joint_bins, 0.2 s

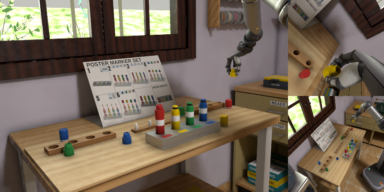R joints 152 43 -88 99 96 -38 -103, 126 -653 180, 0 0 -100, 50 -86 0, 23, tips 13 21 104, 20 57 105, 4 56 105, -8 36 47. Torso joints 831. Base. Camera 548 655 365, 0 -98 -21, -100 0 -4

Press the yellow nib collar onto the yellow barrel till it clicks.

122 125 124 134 135 119 122 28 128 128 128 128 128 128 128 128 128 128 128 128 128 128 128 128
